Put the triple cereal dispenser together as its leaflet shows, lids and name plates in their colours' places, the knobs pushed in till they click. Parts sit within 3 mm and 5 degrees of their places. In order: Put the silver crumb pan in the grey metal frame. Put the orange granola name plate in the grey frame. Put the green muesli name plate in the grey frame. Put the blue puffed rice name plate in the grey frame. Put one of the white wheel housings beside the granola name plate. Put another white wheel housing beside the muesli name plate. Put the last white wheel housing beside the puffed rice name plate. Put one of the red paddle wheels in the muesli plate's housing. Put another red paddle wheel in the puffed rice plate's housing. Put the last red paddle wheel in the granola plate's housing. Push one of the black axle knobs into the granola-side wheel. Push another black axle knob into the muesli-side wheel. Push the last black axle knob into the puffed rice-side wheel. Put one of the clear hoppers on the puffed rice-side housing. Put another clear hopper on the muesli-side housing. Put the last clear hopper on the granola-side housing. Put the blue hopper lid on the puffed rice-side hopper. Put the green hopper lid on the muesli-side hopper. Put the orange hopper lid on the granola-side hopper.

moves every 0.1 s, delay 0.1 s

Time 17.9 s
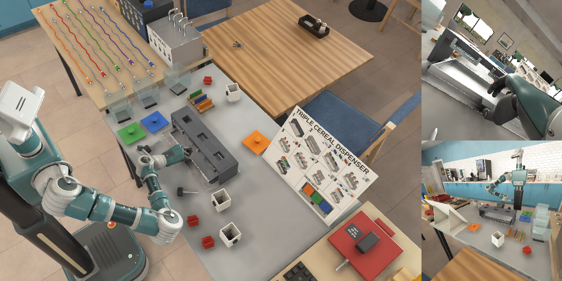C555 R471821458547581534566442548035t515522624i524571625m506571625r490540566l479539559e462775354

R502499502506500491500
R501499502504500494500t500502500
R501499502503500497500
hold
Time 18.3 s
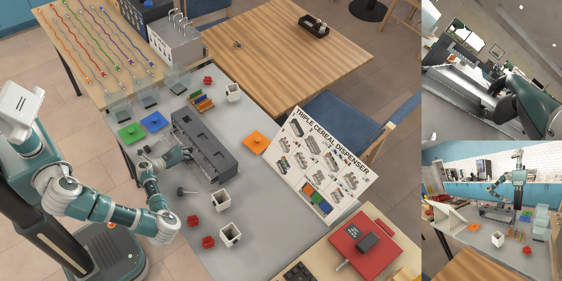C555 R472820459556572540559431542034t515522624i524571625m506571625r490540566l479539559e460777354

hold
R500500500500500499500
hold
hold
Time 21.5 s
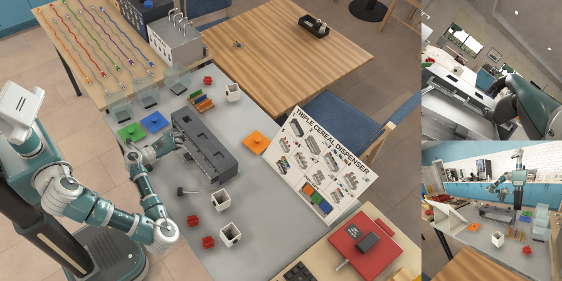C555 R466792454556572541558430542034t515523625i524571625m506571625r490540566l479539559e456781346

R498500501e476528494
Re474528495
Re472528497
Re479520498
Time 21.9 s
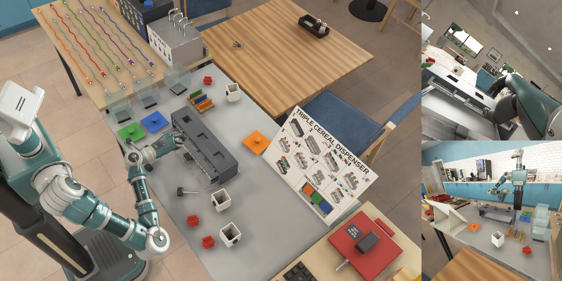C555 R466792454556572541558430542034t515523625i524571625m506571625r490540566l479539559e446792345

hold
hold
hold
B502501500
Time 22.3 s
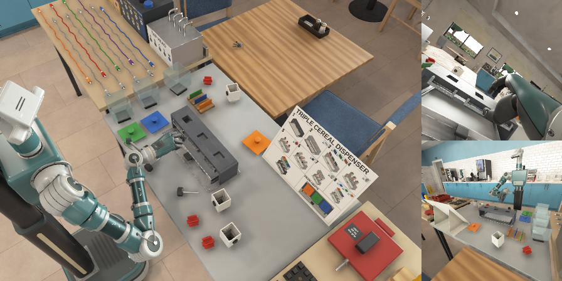C555 R466792454556572541558430542034t515523625i524571625m506571625r490540566l479539559e443795345

B508502500
B518505500
B529508499
B539511499
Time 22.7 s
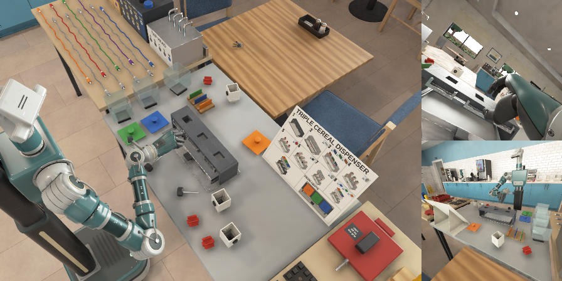C555 R469791457557571541558430542034t515523625i524571625m506571625r490540566l479539559e445794347

B548513499
B554515499
B557516499
B558516499
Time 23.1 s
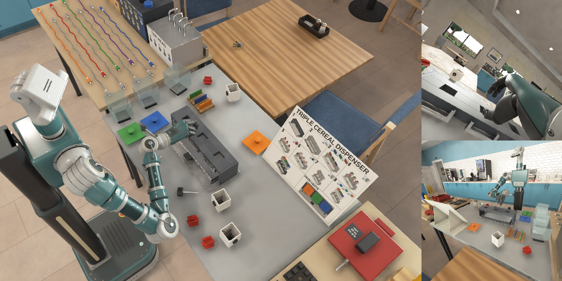C555 R484792475557572541558430541034t515523625i524571625m506571625r490540566l479539559e460795366

B557516499
B554515498
B548513499
B541511499
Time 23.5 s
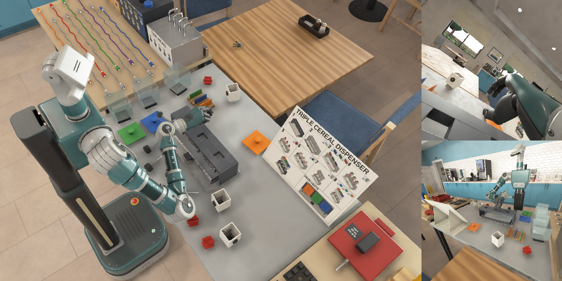C555 R498792493557572541559430541034t515523625i524571625m506571625r490540566l479539559e474794383

B532509500
B521506499
B510503500
R498499499
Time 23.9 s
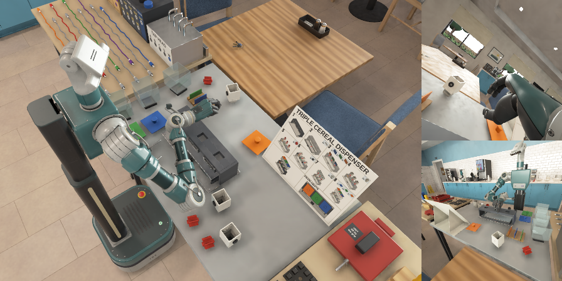C555 R504792501557572540559430541034t515523625i524571625m506571625r490540566l479539559e480794391

hold
hold
hold
hold
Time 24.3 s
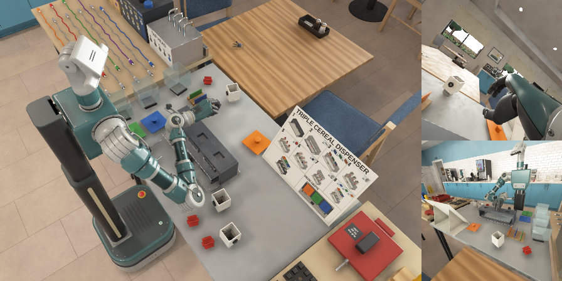C555 R504792500557572541559430541034t515523625i524571625m506571625r490540566l479539559e480794391

hold
hold
R498500502499497501500t500502500i500499500m500498500
R498501505498493502500t500505500i500496500m500495500
R498503510497489504500t500505500m500495500
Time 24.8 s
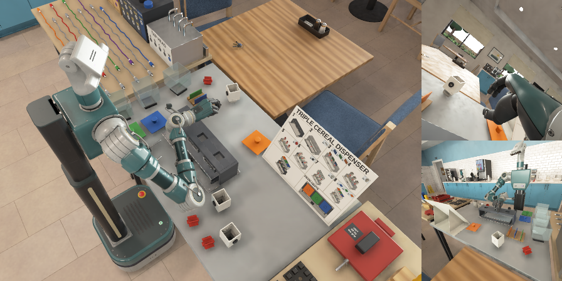C555 R504792501555572541558431543032t515523625i524571625m506570625r490540566l479539559e481793390

R496505514495484506500t500504500i500496500
R495506518493479507500t500504499i500499500m500498499
R495506520491475507500t501513497i499494499m500494498r500500498l500500498
R495507522490473507500t500502500i500499500m500499500r500500501l500499500e529464499
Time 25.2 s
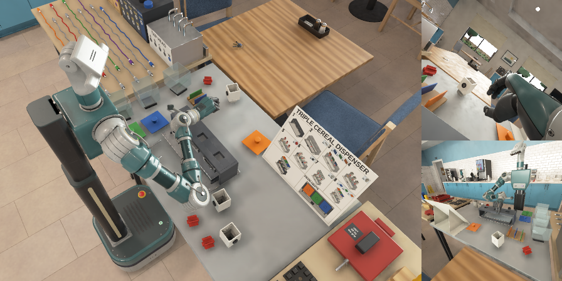C555 R502794507539579547551439561022t515529624i524567625m506565625r490540566l479539559e488786389

R494507523489472507500t500507498i499496499m500496499r500500499l500500499e530460505
R494507524489472507500t499493502i500501501m500503501r500500501l500500501e530458512
R494507525488472506500
R494507524488472504500
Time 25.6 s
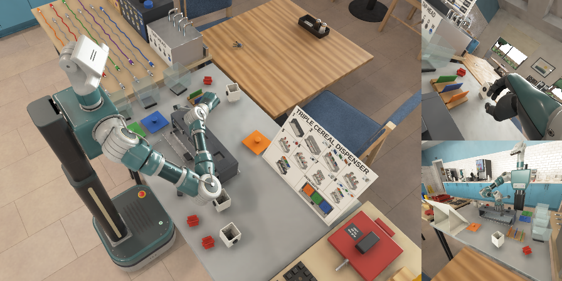C555 R499798516514589544528454585016t515533624i523564625m506563625r490540565l478539559e499770394

R494507524488473503500
R494507523488474501500t500499500e518460537
R495507524488474500500e510477541
R493507524488474499500e503492545
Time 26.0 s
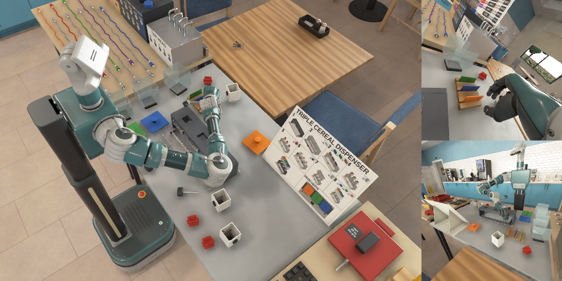C555 R496802525498595530495470595022t515528625i523565626m506565625r490540566l478539559e507755408

R491508525488473498500e498500549
R491507523490475497500e495501548
R492507520492479497500e493502544
R494507514494484498500e493501534
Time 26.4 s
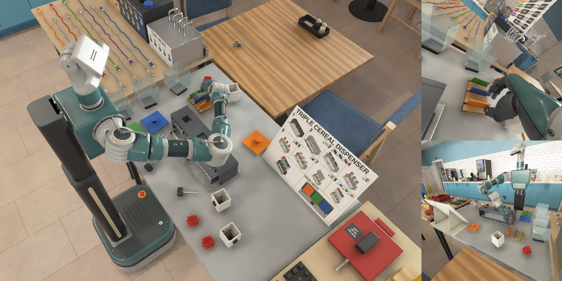C555 R494805533494599515465484592022t515528625i523565626m506565625r490540566l478539559e506755423

R495505509495489498500
R497504505497493498500
R498503503
R499503502499498499500
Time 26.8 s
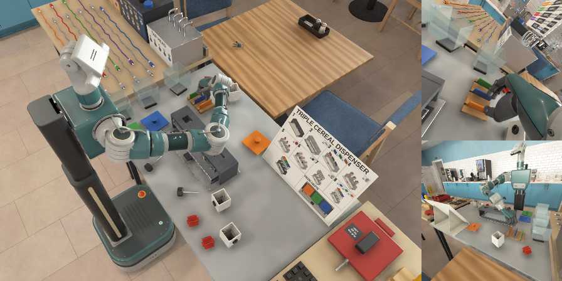C555 R492807537495600507448491585022t515528625i523565626m506565625r490540566l478539559e503755434

hold
hold
hold
Ri500501500
Rt500495501i500507502m500496497
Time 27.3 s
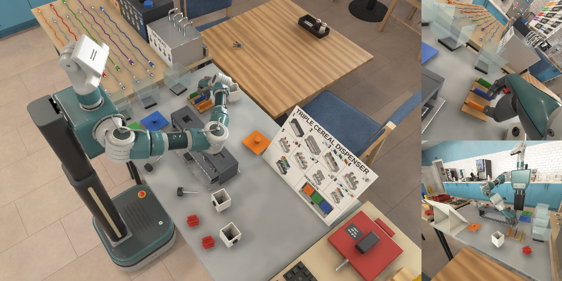C555 R492808538495600506447492585022t515528625i523565626m506565625r490540566l478539559e503755434

Rt500482502i498521502m499484484
Rt500469500i497532500m499480468
Rt500466497i494532496m500485461
Ri494520496m501496470
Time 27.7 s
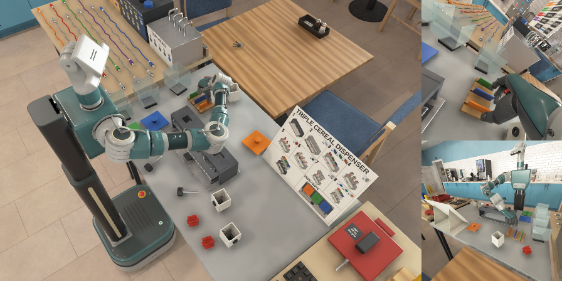C555 R492808538495600506447492585056t515500626i520597627m505545593r490540566l478539559e503755434

Ri495509497m501498485
Rm501498493
Ri499500500m500499495
hold
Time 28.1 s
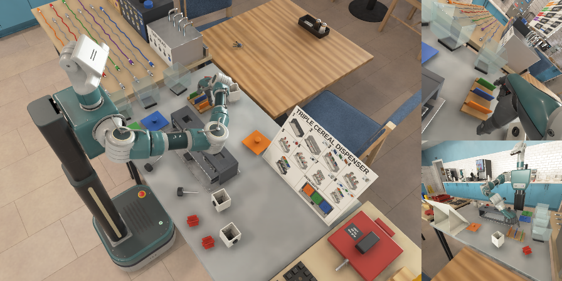C555 R492808538495600506447492585071t515489623i515606624m506543576r490540566l478539559e503755434

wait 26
R498501500t501508502i500498501
R498503499t501513502i500492502
R498506499t500516501i499489501
R499509499t500512500i500488501
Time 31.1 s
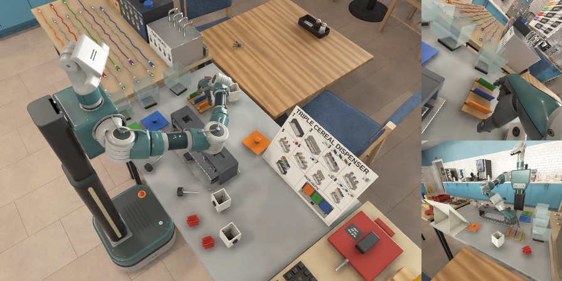C555 R492809537495600506447492585059t515498625i515600625m506543574r490540566l478539559e503756434

R499516499t500509500i500489500
R499522499t500511500i500488500
R498523500t500513500i500489500
R499518501t500511500i500489500
